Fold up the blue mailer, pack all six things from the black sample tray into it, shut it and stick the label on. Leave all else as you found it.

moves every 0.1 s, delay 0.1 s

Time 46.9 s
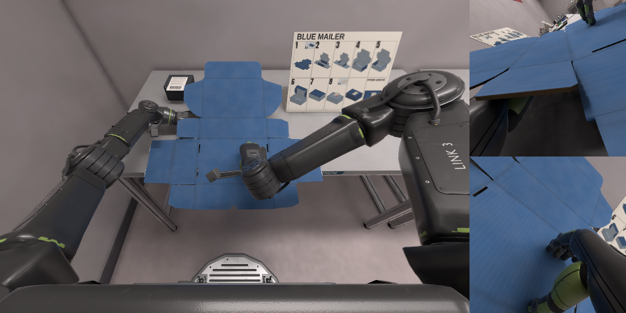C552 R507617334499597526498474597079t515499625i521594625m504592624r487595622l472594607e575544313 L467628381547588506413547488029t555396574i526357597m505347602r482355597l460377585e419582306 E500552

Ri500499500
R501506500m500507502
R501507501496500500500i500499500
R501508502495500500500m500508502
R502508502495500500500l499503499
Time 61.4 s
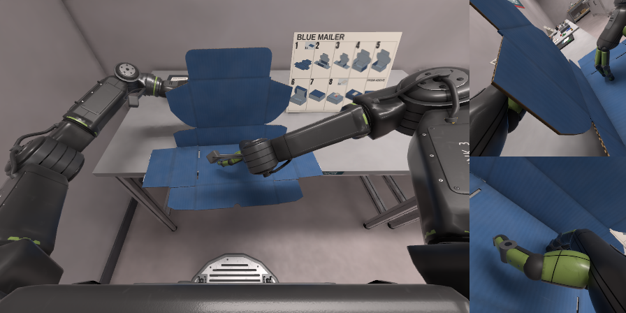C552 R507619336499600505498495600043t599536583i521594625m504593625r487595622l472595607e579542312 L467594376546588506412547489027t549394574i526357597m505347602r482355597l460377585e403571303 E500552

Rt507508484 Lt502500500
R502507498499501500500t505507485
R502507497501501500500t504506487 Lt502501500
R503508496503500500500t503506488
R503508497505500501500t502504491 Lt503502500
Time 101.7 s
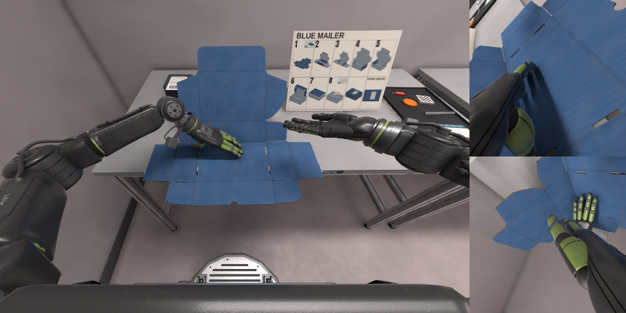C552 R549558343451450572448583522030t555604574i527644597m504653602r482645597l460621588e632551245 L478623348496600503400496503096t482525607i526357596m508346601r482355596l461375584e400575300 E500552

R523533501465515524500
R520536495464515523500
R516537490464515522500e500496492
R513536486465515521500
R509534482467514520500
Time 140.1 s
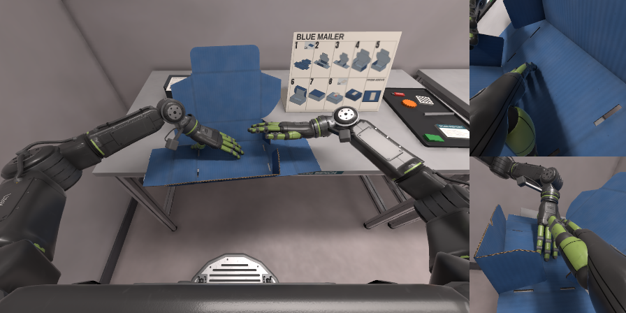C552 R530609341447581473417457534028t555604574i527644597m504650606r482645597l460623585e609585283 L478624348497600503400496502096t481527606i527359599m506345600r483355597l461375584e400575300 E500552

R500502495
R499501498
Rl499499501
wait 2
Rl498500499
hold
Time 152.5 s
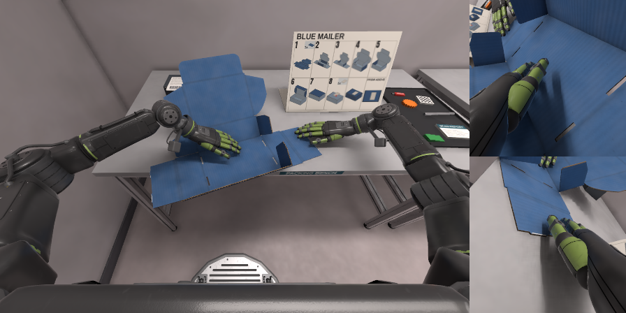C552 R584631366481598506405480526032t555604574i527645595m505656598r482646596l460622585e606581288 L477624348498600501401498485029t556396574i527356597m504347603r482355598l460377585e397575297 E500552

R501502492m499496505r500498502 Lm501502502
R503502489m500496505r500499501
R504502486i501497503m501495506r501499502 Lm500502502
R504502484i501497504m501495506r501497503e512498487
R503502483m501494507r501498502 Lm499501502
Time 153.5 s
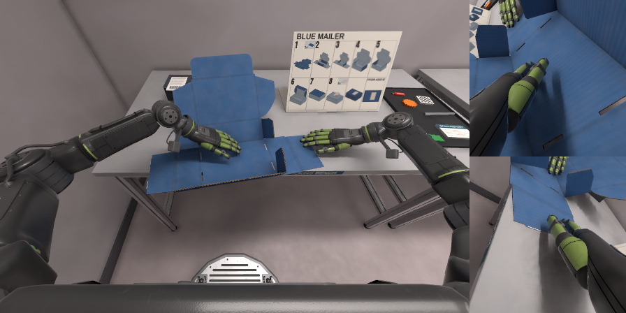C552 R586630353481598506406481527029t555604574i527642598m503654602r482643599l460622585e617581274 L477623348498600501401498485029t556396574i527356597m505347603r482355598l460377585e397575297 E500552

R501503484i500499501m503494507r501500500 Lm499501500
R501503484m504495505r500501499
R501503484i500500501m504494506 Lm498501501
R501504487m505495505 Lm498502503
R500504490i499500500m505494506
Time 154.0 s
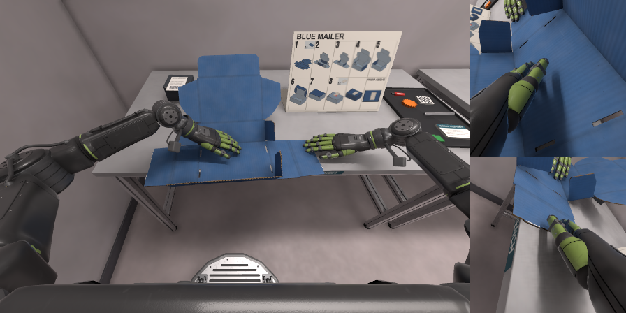C552 R587630348481598506406480527029t555604574i527643598m502653602r483644598l460622585e620580268 L477624348497600501401498485029t556396574i527356597m504347602r482355598l460377585e397575297 E500552

R499504493i499498502m505495504 Lm499502502
Ri500501498m505495504 Lm499501501
Ri500502497m506496503
Ri500502496m506497502
R500502496i500502496m507498500 L500499499
R499495496499498498500m507499499 L499497498500500499500
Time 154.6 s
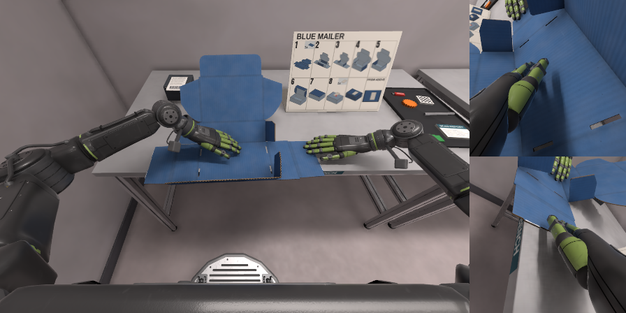C552 R587630346481598506406480527030t555604574i527643598m504654602r483644598l460622585e621579266 L477624348497600501401498485029t556396574i527356597m504347602r482355598l460377585e397575297 E500552

R496487497499498501500i500501497m506499499 L499495497500499499500
R493478499498499504500i500501499m502498500 L499494496500498498500m501500500
R491474500496499507500i500500501m496501500 L499493495500498497500m501499499
R487477502493498509500m495501500 L499494494499498497500
R483481503490498510500 L499496493500498497500
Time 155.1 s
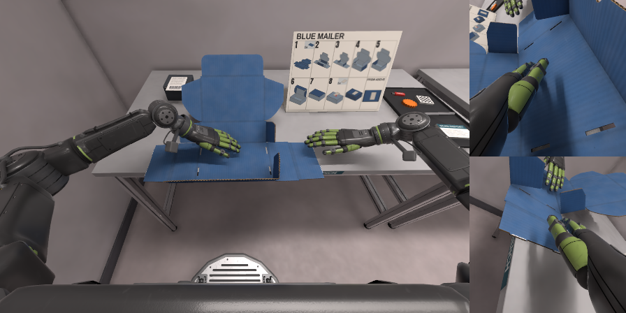C552 R584621346473596501407474526029t555604574i527644596m507653602r483644598l460622585e621578268 L477621346501600501402501482029t556396574i527356597m504347603r482355598l460377585e395574296 E500552

R478484503488499510500 L499498492500498497500
R475486502488499510500e489502518 L498499490500497498500
R475487502489499510500 L498499489500496499500
R475486502490499510500 L498500488500497499500
R472484502490500509500 L498501489500497499500
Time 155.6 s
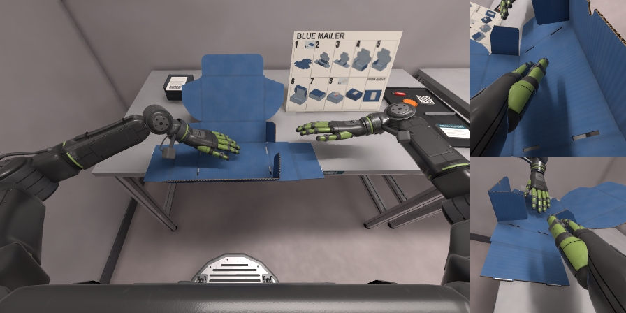C552 R571613347455587480413462531029t555604574i527643597m505653601r483644598l460622585e615580277 L477620341505600501403505477029t556396574i527356597m504347602r482355598l460377585e391575292 E500552

R468483501490501508500 L498501489501497499500
R467483501491501508500 L498502490501497499500
R467485502491501507500 L498503491500497498500
R466489502491502507500 L498505492500498499500
R464494500492502507500e490506506 L499506494500498500500
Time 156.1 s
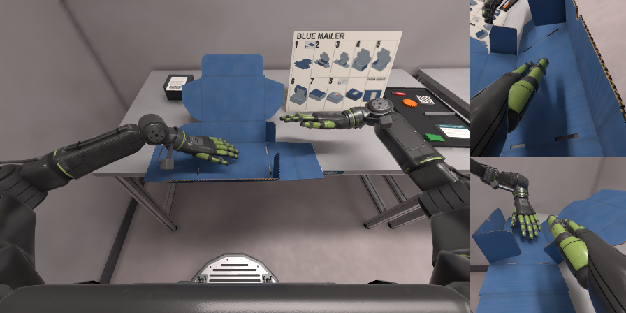C552 R554604348443575466419456540029t555604574i527643597m505653601r483644598l460622585e609583283 L476622336507600502404507472029t556396574i527356597m504347602r482355598l460377585e388576288 E500552

R461496501494501505500 L500508495
R461497502496501503500 L501509497500499500500
R463498502496501503500 L500509499
R470499501497501503500 L500507499
R482503497498501502500 L499506499
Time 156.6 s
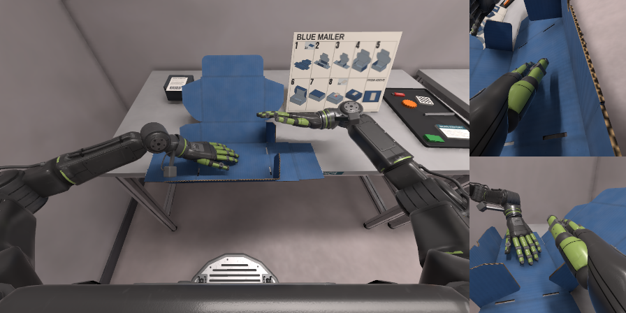C552 R533603349436566460424454546029t555604574i527643597m505653601r483644598l460622585e603587287 L476627335507600502405507470030t556396574i527356597m504345600r482355598l460377585e387578286 E500552

R494505494 L499506499
R500504495499500501500 Lm500503504
L500503499i500501501m500504505
Lm500505506
R500499500
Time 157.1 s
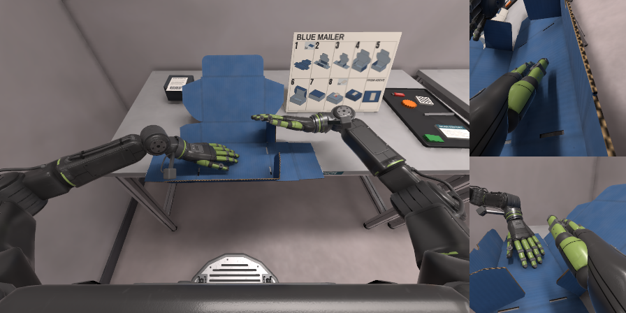C552 R530605347435564459425454547029t555604574i527643597m505653601r483644598l460622585e601590287 L476628335509600503405509470031t556396574i527356596m505344599r482355597l460377585e387579286 E500552

Li500501501m500506507
R500501497500501500500 L500504499r500501501
R500502495500502500500 L500505498i500501501m499507507
R501502492501502500500 L500506498m499507508
R501502491502502500500 L500507498i500501502m499507508
R499503488503501500500
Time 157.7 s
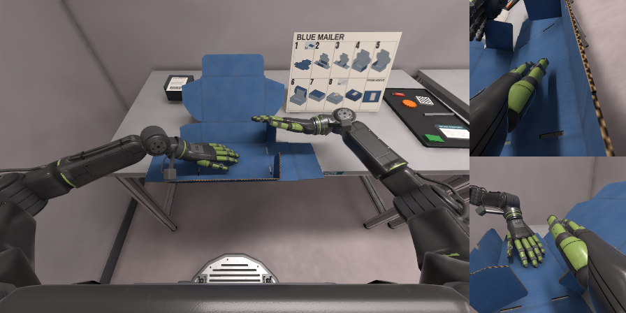C552 R530606346434564460426454549029t555604574i527643597m505653601r483644598l460622585e603590285 L477629336510599504405510470030t556396574i527357596m505345599r483355597l460377585e387579286 E500552

R499503488504500499500e510500490 Lm499508509
R499504488506500499500 L500506498m499509510r500501502
R499505489506500499500 Li499502502
R499504489504500499500 Lm499510511
R500504489503500499500
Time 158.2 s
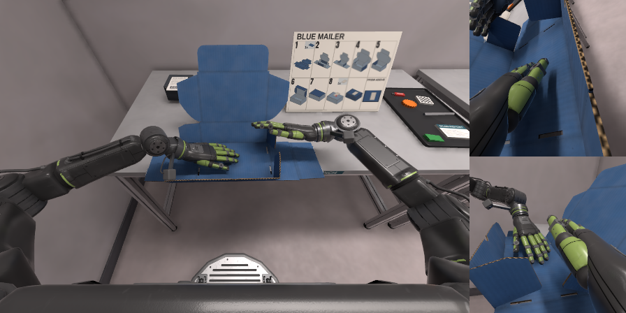C552 R530607340435568467426450545029t555604574i527643597m505653601r483644598l460623585e608591279 L477628336511599504405511470030t556396574i527356597m504345599r482355597l460377585e387579286 E500552

R499505489503499500500 Li500501500m500510511r500502502
R499505489502500500500l501500500 Lm500510511
R499505489501500500500 Lm500511511
R500505489501500500500 Li500500501r500500499
R500506490501500500500l500500501
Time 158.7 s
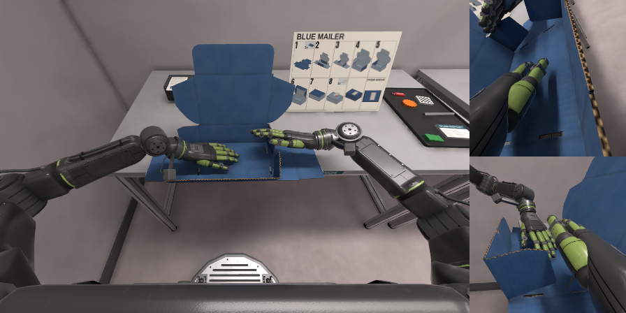C552 R529610335435571471425449542029t555604574i527643597m505653601r483644598l461623585e611592274 L477628336511599505405512470030t556396574i526357597m504345600r482356598l460377585e387579286 E500552

R500506492501500500500 Li500501501m500511511
R500505496501500500500l499499502 Li501500500m500511512
R500504499l498499501 Lm500512512
hold
Lm500513513
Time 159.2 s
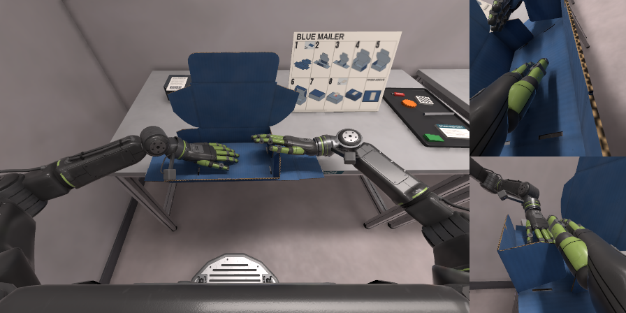C552 R529613332435571473425447540029t555604574i527643597m505653601r483644598l461624584e612593271 L477628336511599504405512470030t556396574i527356597m504345600r482355597l460377585e387579286 E500552

Rl498498502
R500502500 Lm500513513
hold
Rl498499500
Rl498499501 Lm500514514
Rl498498502
hold
Li499500500
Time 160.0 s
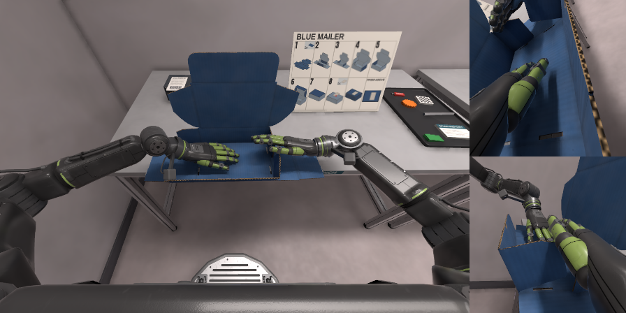C552 R529613332435572473425447540029t555604574i527643597m505653601r483644598l460623585e612593271 L477628336511599505405512470030t556396574i527356597m504346601r482355597l460377585e387579286 E500552

L498505499m501514514
R500503500l499498501 L497498500497502505500m501515514
R500504500 L495490501497504505500
R499504500 L494481502498505505500
R499504500l498498502 L494474501499506504500m501510509e501483509
Rl497498502 L494468499499508503500m500499500
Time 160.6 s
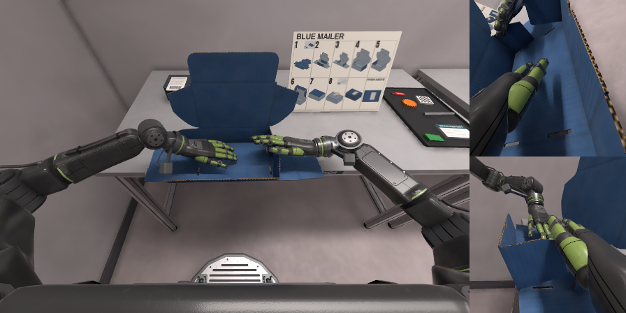C552 R529614331435572474425447540029t555604574i527643597m505653601r483644598l461622585e612593270 L475623336508600502404508474024t556396574i526356597m505357612r482355597l460377585e387576287 E500552

Rl497497503 L493465496499509503500m500490491
Rl497498502 L493465492499509504500m499488488
L493467487499509504500m499493492
L496472480499509504500m500496495
L498477474499509504500m500498498
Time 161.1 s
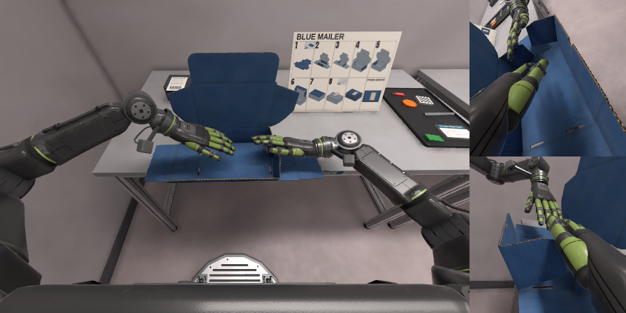C552 R529614331435572474425447540029t555604574i527643597m505653601r483644598l461623585e612593270 L471606333502600500401502490028t556396574i526356597m504349604r482355597l460377585e386568290 E500552

Rl496498502 L501484469500509504500
L502490466500509504500
L501493466500508504500
Rl497498503 L500497466499506504500e495493496
L501504465499504503500
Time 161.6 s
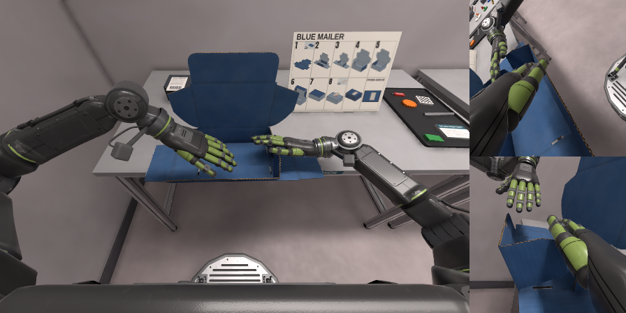C552 R529614331435572474425447540029t555604574i527643597m505653601r483644598l460623584e612593270 L471598316494600501400494507029t556396574i526356597m504347602r482355597l460377585e384564289 E500552

L502510464500502502500
Rl497497503 L503516468500501502500
Rl497498503 L504521473500501502500
L503525481500500502500
L502525489499499501500
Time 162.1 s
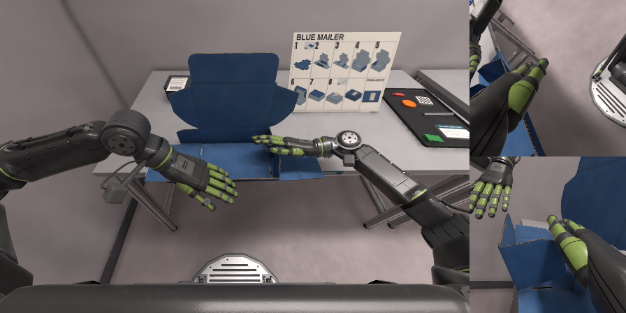C552 R529614332435572475425446539029t555604574i527643597m505653601r483644598l459624583e612593270 L472605299489599502401489511029t556396574i526356597m504347602r482355597l460377585e382565286 E500552

Rl498496505 L501520497499498501500
L501514501500498500500
hold
hold
L500500500
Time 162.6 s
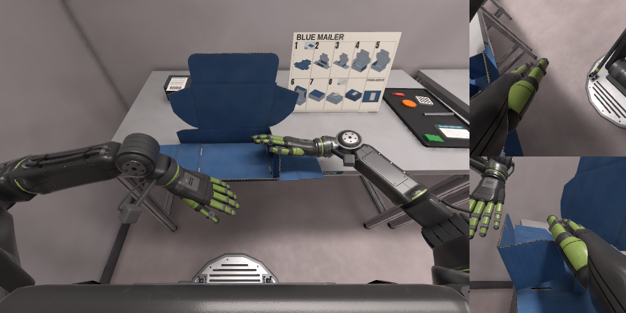C552 R529614332435572475425446539029t555604574i527643597m505653601r483644598l460624584e612593270 L473614296488599501401488508029t556396574i526356597m504347602r482355597l460377585e382570285 E500552

hold
Rl498496503 L499500501
L499499503500499500500
Rl498497502 L499499505
Rl499496503 L500499507500499500500
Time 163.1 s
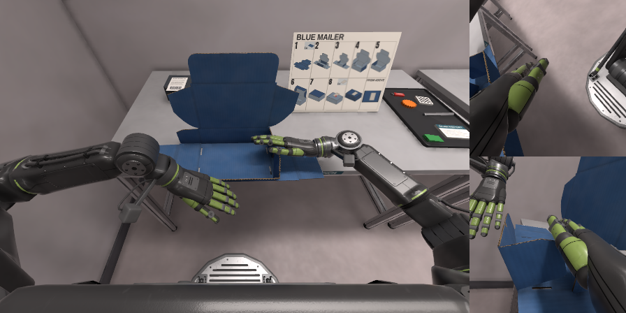C552 R529614332435572475425447539029t555604574i527643597m505653601r483644598l460622585e612593270 L473615297488599501401488507029t556396574i526356597m504347602r482355597l460377585e382570285 E500552

Rl498498502 L500498509
L500498510
R500503500497499499500 L499498510
R502503500498497500500 L499497510
R504504500498495500500l498498502 L499497510
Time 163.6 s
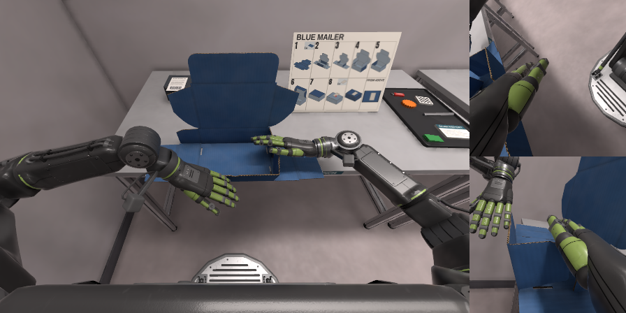C552 R529614331436572474424447538029t555604574i527643597m505653601r483644598l460623585e611593271 L473614302488599501401488507029t556396574i526356597m504347602r482355597l460377585e383569286 E500552

R506504500499493500500 L499497510
R506505501500491500500 L499497509
R506505502501490500500l498498502 L500497507
R505506502502490500500 L500498505l499501500
R504507503504491501500
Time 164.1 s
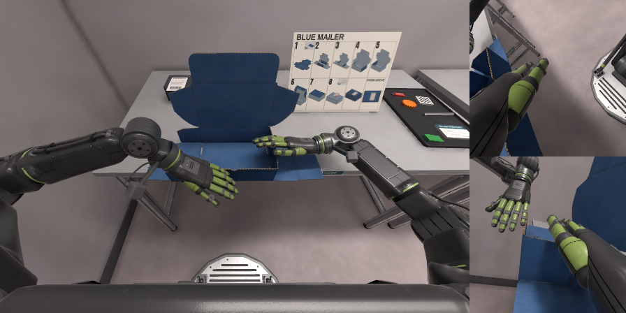C552 R533615332440573468420445524029t555604574i527643597m505653601r483644598l460623584e607594276 L472613307488599501401488507029t556396574i526356597m504347602r482355597l461377585e384569287 E500552

R504508504506492501500l498499502 L500499500l499500500
R503508505506493501500
R503509505506493501500l498497504
R502510505507493501500l499495506
R501510505507493500500
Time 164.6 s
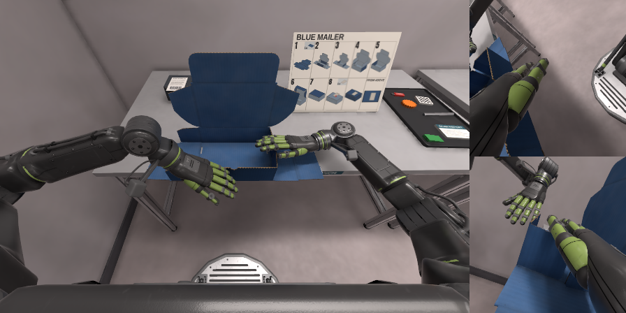C552 R535618335441575471420440505029t555604574i527643597m505653601r483644598l460625583e604595280 L472612307488599501401488507029t556396574i526356597m504347602r482355597l460378586e384569287 E500552

R500510505507494500500
R500511504507495501500e494500508
R499511505507495501500 Ll500499499
R499510505507495500500
R500510505507496500500
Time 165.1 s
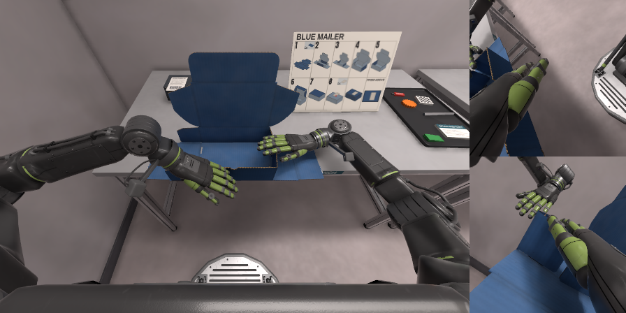C552 R536621338440578480423437485029t555604574i527643597m505653601r483644598l460623585e600595284 L472612307488599501401488507029t556396574i526356597m504347602r482355597l460377585e384569287 E500552

R500510504506497500500
R500509503504497500500l499497504
R499509502502497499500
R499508501i502498503l499497503
Ri502497504l499496504
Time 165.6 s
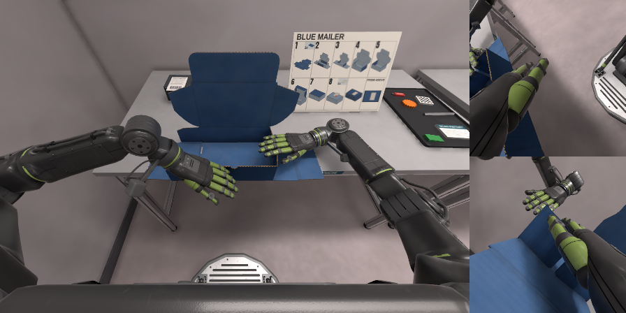C552 R536622341438578487427438472030t555604574i525645594m505653601r483644598l460624584e598595286 L472612307488599501401488507029t556396574i526356597m504347602r482355597l460377585e384569287 E500552

hold
Ri503496504l499496504
R499507498499500498500i504496505
Ri504496505
Ri504496505l499497503
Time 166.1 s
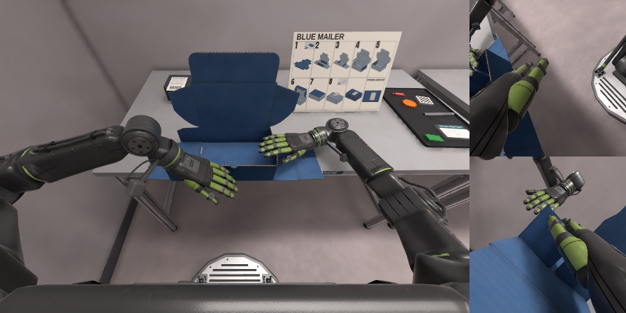C552 R536622341438578487427437472030t555604574i526645594m505653601r483644598l460622586e597595286 L472612307488599501401488507029t556396574i526356597m504347602r482355597l460377585e384569287 E500552

hold
Ri504495506
Ri504494506
hold
Ri504494506 L499500500
Ri504495506l499498502
Ri504496505
Ri504496505
hold
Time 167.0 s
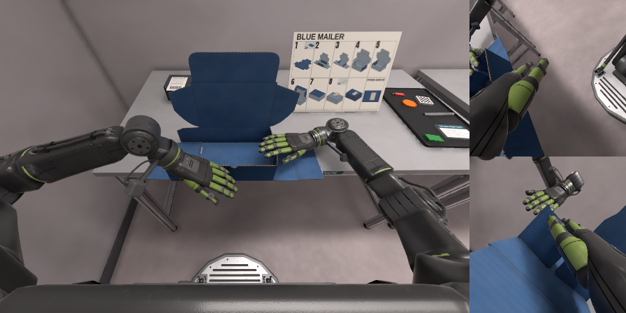C552 R536622341438578487427437472030t555604574i527644596m505653601r483644598l460621586e597595286 L472612307488599501401488507029t556396574i526356597m504347602r482355597l460377585e384569287 E500552

Rl498499501
R499508498499500497500l498500501 L497499499500499500500
R499508497497500497500i503494507l498499501 L492500497500498499500
R499509497i502494507l499498502 L485501495500497498500e485494482
Ri502494506l499498502 L479503493500497498500
Ri502495506l499498502 L476504492500496497500
